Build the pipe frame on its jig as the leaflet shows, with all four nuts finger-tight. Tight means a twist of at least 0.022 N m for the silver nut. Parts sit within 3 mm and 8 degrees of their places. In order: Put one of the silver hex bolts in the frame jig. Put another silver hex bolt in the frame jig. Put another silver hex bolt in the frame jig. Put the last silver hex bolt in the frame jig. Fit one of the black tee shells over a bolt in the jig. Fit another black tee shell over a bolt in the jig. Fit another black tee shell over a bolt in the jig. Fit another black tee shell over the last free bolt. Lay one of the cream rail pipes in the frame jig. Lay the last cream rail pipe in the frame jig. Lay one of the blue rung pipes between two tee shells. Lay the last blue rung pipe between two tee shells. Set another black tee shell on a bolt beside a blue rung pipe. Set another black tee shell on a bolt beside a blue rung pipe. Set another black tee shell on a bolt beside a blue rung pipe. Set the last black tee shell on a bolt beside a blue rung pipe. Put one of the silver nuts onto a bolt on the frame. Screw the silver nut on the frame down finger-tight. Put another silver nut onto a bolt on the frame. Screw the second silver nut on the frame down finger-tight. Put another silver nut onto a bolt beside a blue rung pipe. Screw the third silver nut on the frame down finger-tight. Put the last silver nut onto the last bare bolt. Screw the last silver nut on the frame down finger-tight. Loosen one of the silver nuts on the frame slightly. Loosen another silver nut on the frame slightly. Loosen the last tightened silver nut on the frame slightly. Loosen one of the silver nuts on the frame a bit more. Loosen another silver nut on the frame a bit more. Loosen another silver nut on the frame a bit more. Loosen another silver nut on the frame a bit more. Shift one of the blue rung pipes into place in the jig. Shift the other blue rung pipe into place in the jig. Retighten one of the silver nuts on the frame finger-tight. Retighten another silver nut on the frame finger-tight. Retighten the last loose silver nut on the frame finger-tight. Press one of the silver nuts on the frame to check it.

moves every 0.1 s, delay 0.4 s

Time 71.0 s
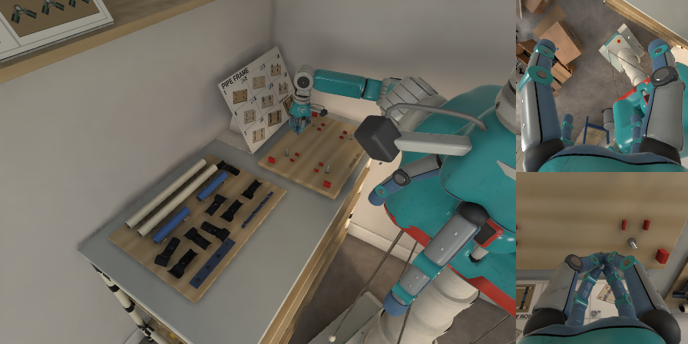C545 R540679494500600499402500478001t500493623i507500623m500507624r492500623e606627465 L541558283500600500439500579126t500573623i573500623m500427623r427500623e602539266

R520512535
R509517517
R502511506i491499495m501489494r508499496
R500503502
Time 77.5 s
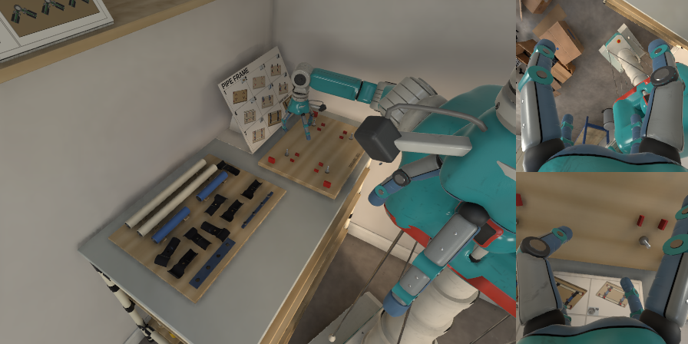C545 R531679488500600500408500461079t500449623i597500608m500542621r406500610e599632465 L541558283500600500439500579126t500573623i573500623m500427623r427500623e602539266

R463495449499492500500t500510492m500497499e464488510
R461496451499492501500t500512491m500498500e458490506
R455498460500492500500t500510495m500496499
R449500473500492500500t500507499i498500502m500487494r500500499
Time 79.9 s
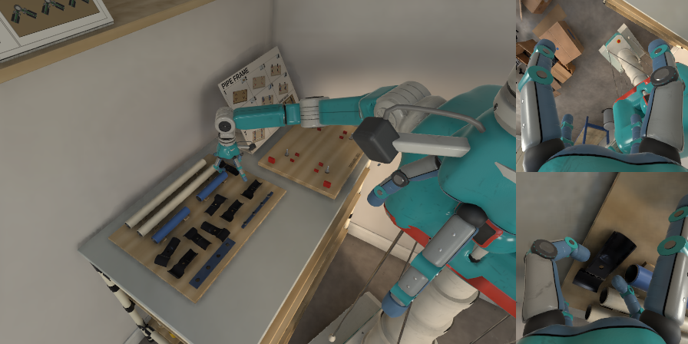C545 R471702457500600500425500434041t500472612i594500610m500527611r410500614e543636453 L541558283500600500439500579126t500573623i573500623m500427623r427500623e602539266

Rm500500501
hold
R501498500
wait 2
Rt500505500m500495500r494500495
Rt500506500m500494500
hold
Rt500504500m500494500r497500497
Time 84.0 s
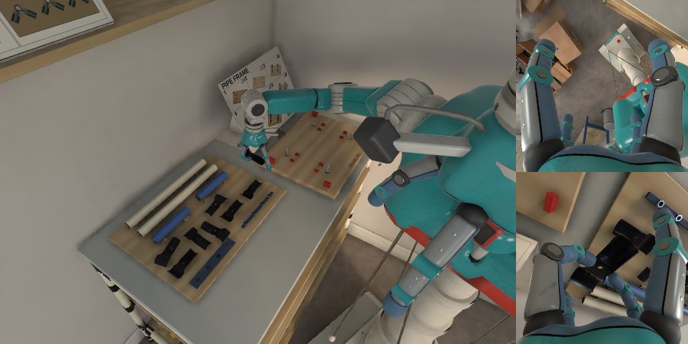C545 R500679450499600500425500434026t500481611i576500622m500521611r417500619e570631467 L541558283500600500439500579126t500573623i573500623m500427623r427500623e602539266

R510500525
R505499513
hold
R500498500501500500500
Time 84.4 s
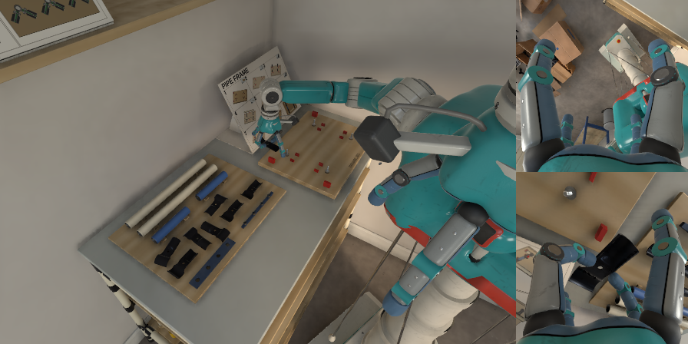C545 R509680469500600499425499433026t500481611i576500622m500521611r416500618e581627469 L541558283500600500439500579126t500573623i573500623m500427623r427500623e602539266

hold
B499500500
B491500496
B476500488
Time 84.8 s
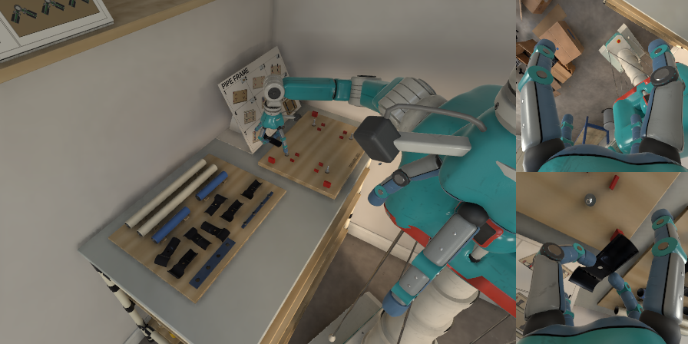C545 R510680473500600500425500433026t500481611i576500622m500521611r416500618e582626470 L541558283500600500439500579126t500573623i573500623m500427623r427500623e602539266

B463501479
B454501474
R503499502 B451500473
B456499473
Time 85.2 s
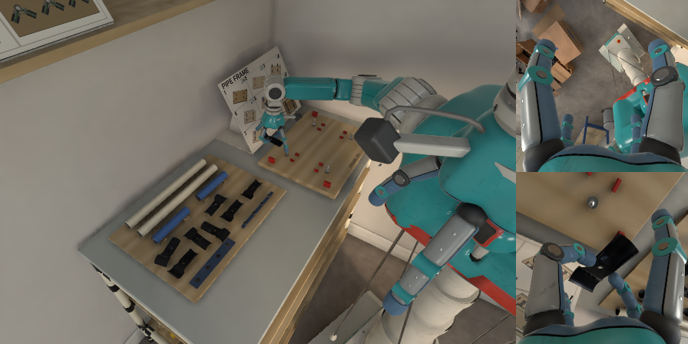C545 R514680476500600501425501434026t500481611i576500622m500521611r416500618e588626473 L543559286501600501440500580126t500573623i573500623m500427623r427500623e606539269

B466500476
L496500498 B480500482
R498498498
L496500497
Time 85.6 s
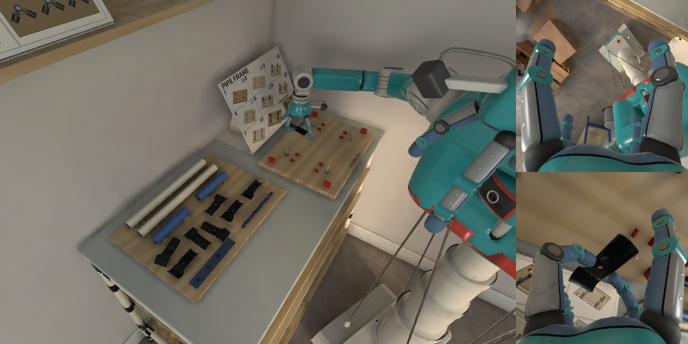C545 R541680495500600500421500439026t500481611i576500622m500520611r416500618e612626487 L558558304500600500445500584126t500573623i573500623m500427623r427500623e617539282

hold
hold
hold
hold
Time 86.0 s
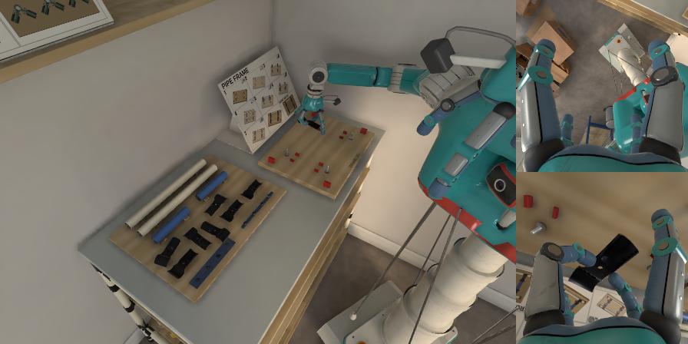C545 R548680501500600500419500441026t500481611i576500622m500520611r416500618e620626491 L560558309500600500448500585126t500573623i573500623m500427623r427500623e619539286

hold
hold
hold
R502499502
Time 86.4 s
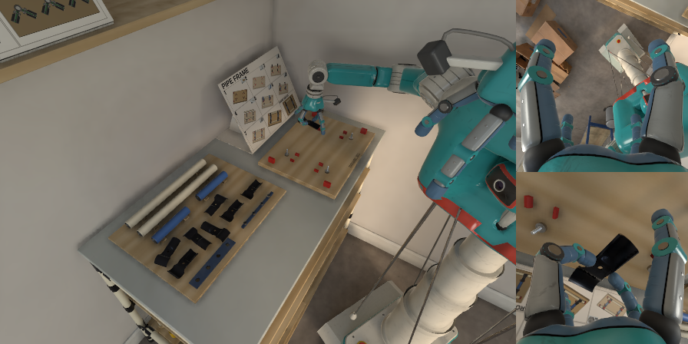C545 R549680501500600500419500441026t500481611i576500622m500520611r416500618e620626491 L560558310500600500448500585126t500573623i573500623m500427623r427500623e619539286

R505499510501497501500
R510499521502493502500
R516500534502489502500
R520502544503486502500
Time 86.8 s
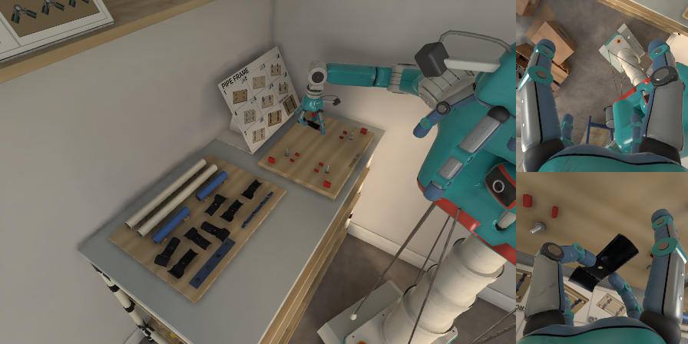C545 R549681501500600500419500441026t500481611i576500622m500520611r416500618e620626491 L560558310500600500448500585126t500573623i573500623m500427623r427500623e619539286

R520509543503486503500
R517515536503488503500 L500499500
R510518522503493501500
R504517508502497500500
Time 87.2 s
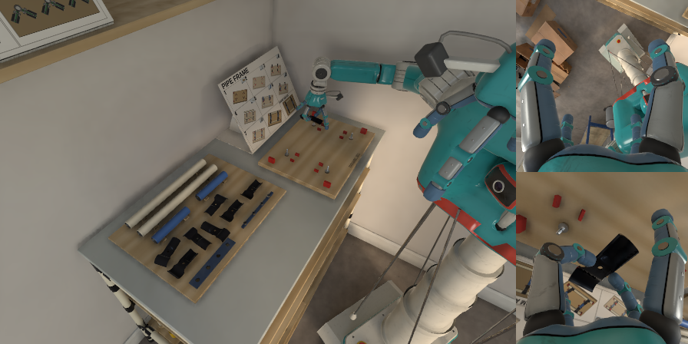C545 R554682515497600503429500429026t500481611i576500622m500520611r416500618e625623491 L560558309500600500448500585126t500573623i573500623m500427623r427500623e619539286

R501510502
hold
hold
hold
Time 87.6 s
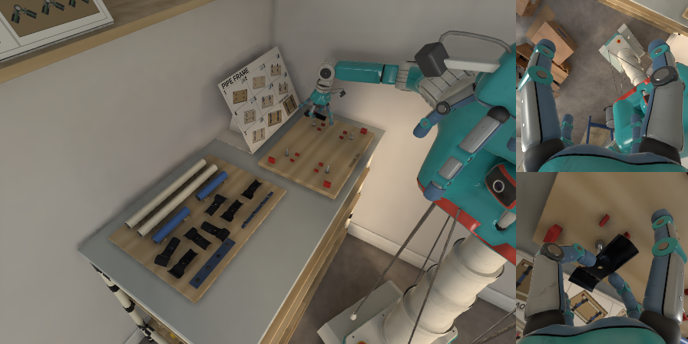C545 R559689526494600506438501421026t500481611i576500622m500520611r416500618e626625490 L560559309500600500448500585126t500573623i573500623m500427623r427500623e619539286

R501503501500500501500
R502508501
R502508501
R501505500
R500502500
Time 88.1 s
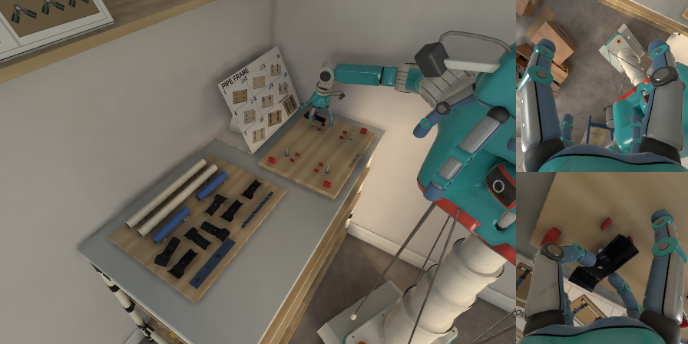C545 R559691526494600506438501421026t500481611i576500622m500520611r416500618e626626490 L560559309500600500448500585126t500573623i573500623m500427623r427500623e619539286

R500500500
hold
hold
R500504500
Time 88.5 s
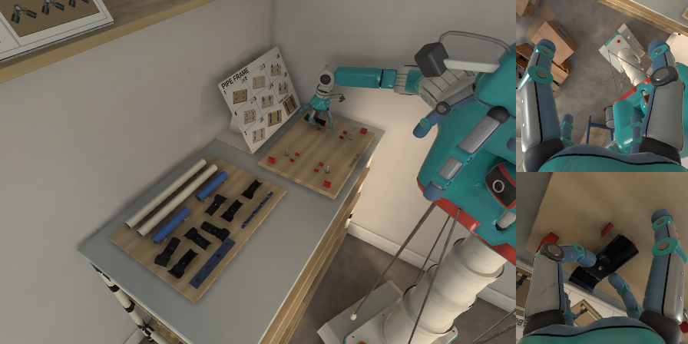C545 R559694526493600506438500421026t500481611i576500622m500520611r416500618e626627489 L560559309500600500448500585126t500573623i573500623m500427623r427500623e619539286

R500509500
R500509500
R501506500
R501503500
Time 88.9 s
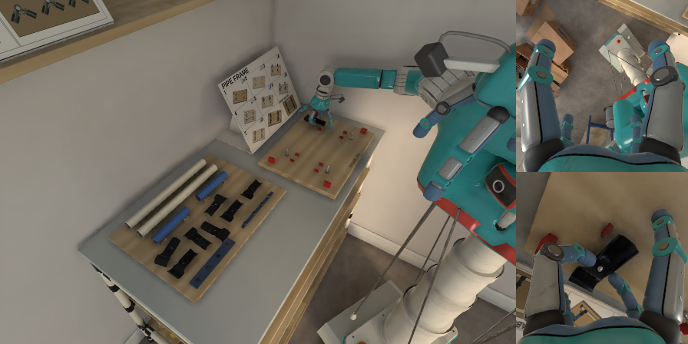C545 R559695527493600506438500421026t500481611i576500622m500520611r416500618e625628489 L560559309500600500448500585126t500573623i573500623m500427623r427500623e619539286

R502503500
R502503500501500501500
hold
hold
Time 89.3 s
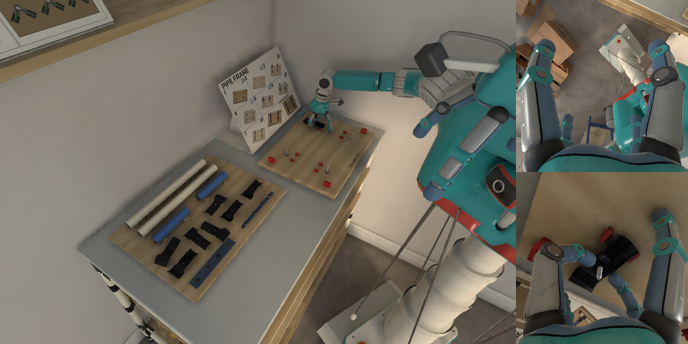C545 R559698527493600506438500421026t500481611i576500622m500520611r416500618e624629489 L560559309500600500448500585126t500573623i573500623m500427623r427500623e619539286

Rt500506497m500490494
Rt500502499i499500500m500496498
Rt500499500i501500500m500501500
Rt500498500i501500500m500502500
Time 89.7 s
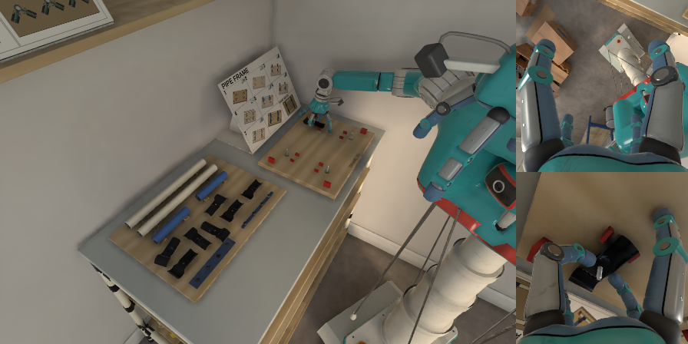C545 R559698527493600506438500421026t500481611i577500621m500520611r416500618e624629489 L560559309500600500448500585126t500573623i573500623m500427623r427500623e619539286

Rt500496500i500500501m500504500
Rt500495500i499500500m500505500
Rt500494500i505500497m500505500r494500496
Ri514500491r495500496
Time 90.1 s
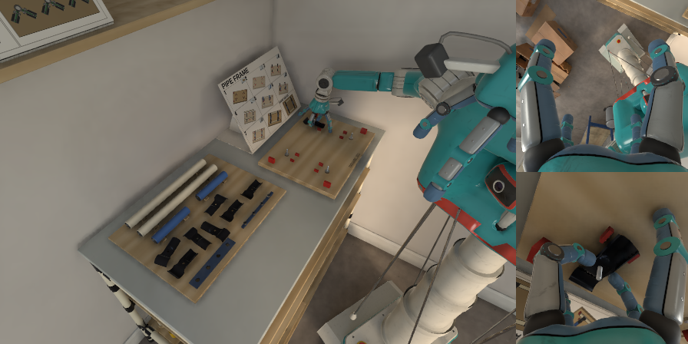C545 R559698527494600506438500421027t500481611i577500621m500521611r416500618e624629489 L560559309500600500448500585126t500573623i573500623m500427623r427500623e619539286

Rr491500493
Ri512500492
Ri513500490r494500495
hold
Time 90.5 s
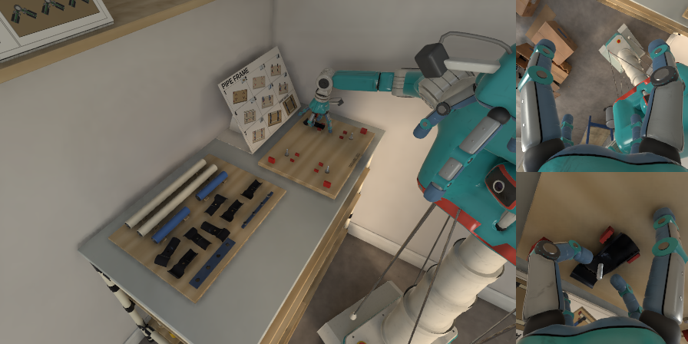C545 R559698527493600506438500421037t500475611i579500620m500526611r414500617e624629489 L560559309500600500448500585126t500573623i573500623m500427623r427500623e619539286

R500496500i504500497r497500497
R500486501499500499500i499500501r494500495
R500475501497500497500
R499467499496501496500
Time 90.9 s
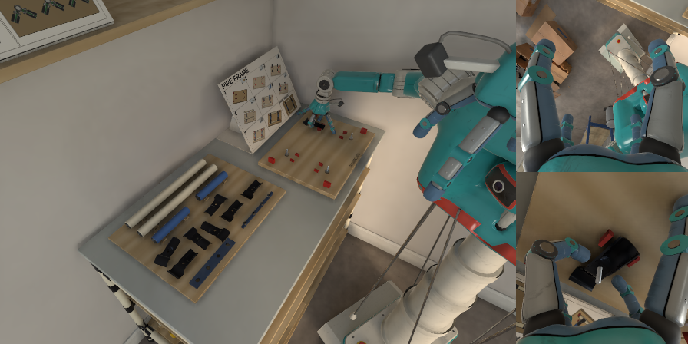C545 R559699526493600506438500421040t500473611i596500609m500527611r408500613e625629488 L560559309500600500448500585126t500573623i573500623m500427623r427500623e619539286

R495465494496503496500r498500498
R485469479497509497500
R474476463498516498500
R466484453499521499500r498500498
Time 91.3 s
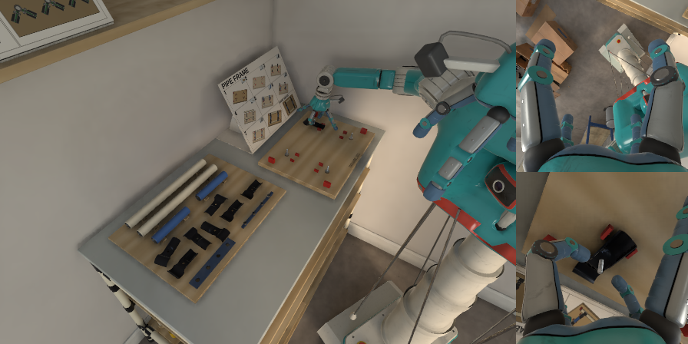C545 R559692527496600504438500422040t500473611i597500608m500527611r405500609e624625491 L560558309500600500448500585126t500573623i573500623m500427623r427500623e619539286

R462489449499523500500
R461492447499524500500
R461493447500525500500r498500498e465518493
R462495446500525500500
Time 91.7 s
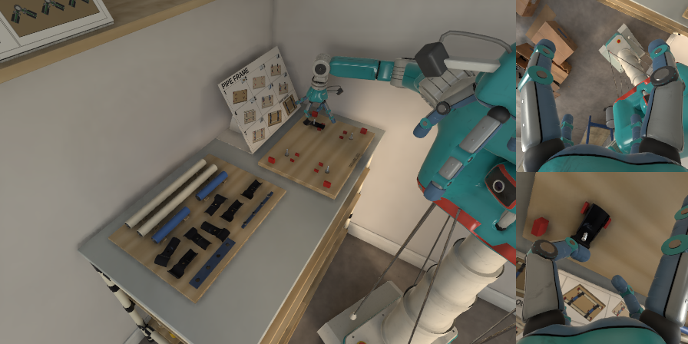C545 R551680515500600501425500434040t500473611i597500608m500527611r406500610e619623492 L560558309500600500448500585126t500573623i573500623m500427623r427500623e619539286

R461496445499525500500
R461498446499525500500e456505491
R461500447500525500500e455501489
R461502447500525500500e453500486
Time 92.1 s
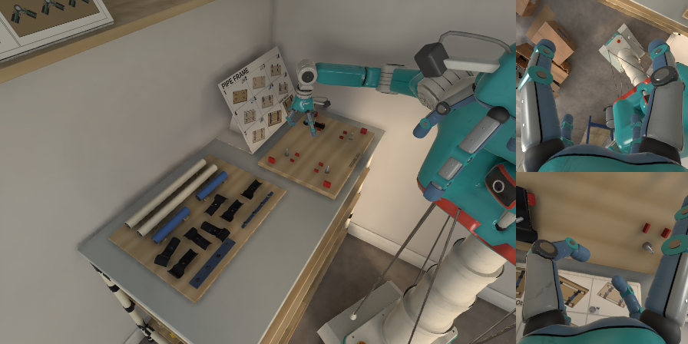C545 R534678491500600501406500465040t500473611i597500608m500527611r405500610e605630489 L560559309500600500448500585126t500573623i573500623m500427623r427500623e619539286

R461504447499525501500e453506479
R462504447499525501500
R462506447500524500500
R465512452500522500500
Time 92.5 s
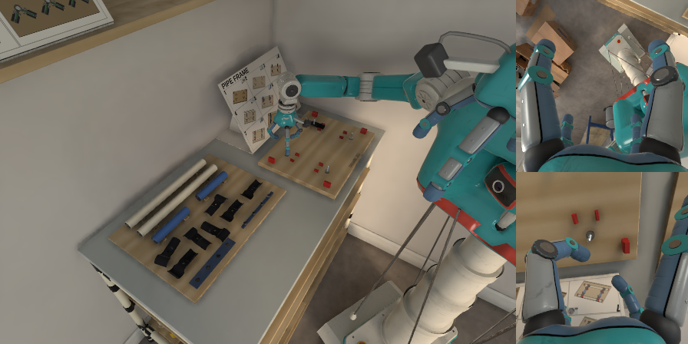C545 R517678466500600501400500502040t500473611i597500608m500527611r405500610e584632483 L560558309500600500448500585126t500573623i573500623m500427623r427500623e619539286

R470518459499520501500
R482522474499512501500
R493522489500505501500
R500513498
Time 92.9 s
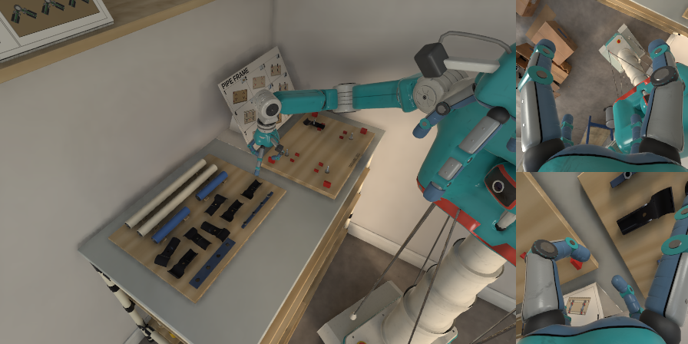C545 R501681442501600501408500538040t500473611i597500608m500527611r405500610e565638467 L559559309500600500448500585126t500573623i573500623m500427623r427500623e619539286

R501502499
R500498500
hold
R500500500
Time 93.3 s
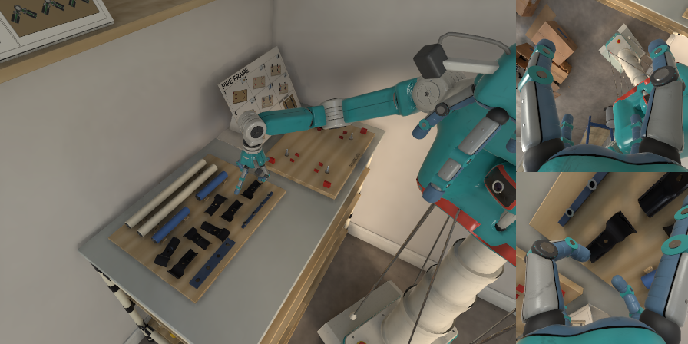C545 R494691433500600500415500553040t500473611i597500608m500527611r405500610e561643459 L559559309500600500448500585126t500573623i573500623m500427623r427500623e619539286

R500511499500501500500
R500522498
R501524498500501500500
R501518499
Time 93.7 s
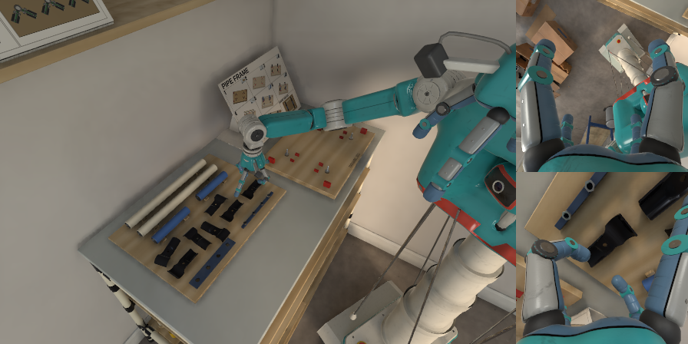C545 R494692432500600500415500552040t500473611i597500608m500527611r405500610e561643459 L559559309500600500448500585126t500573623i573500623m500427623r427500623e619539286

R501509500
hold
hold
R501498501
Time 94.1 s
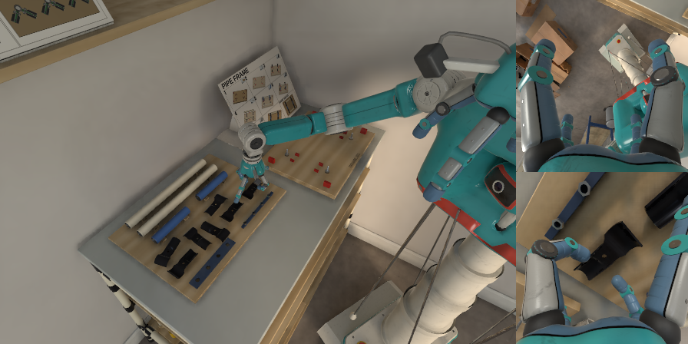C545 R494701432500600500416500554040t500473611i597500608m500527611r405500610e562646456 L559559309500600500448500585126t500573623i573500623m500427623r427500623e619539286

Rt500505500m500496500r498500498
Rt500506500m500495500 L501498501
Rm500495500
Rt500504500m500495500r498500498
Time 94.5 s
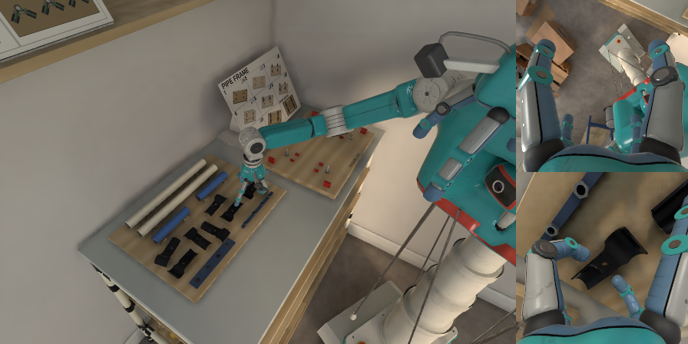C545 R494702432500600500416500554040t500473611i597500608m500527611r405500610e562646456 L559559309500600500448500585126t500573623i573500623m500427623r427500623e619539286

Rt500503500m500495500
Rt500503500m500495500
Rt500500499m500498499
Rt500502497i498500502m500494496r499500499
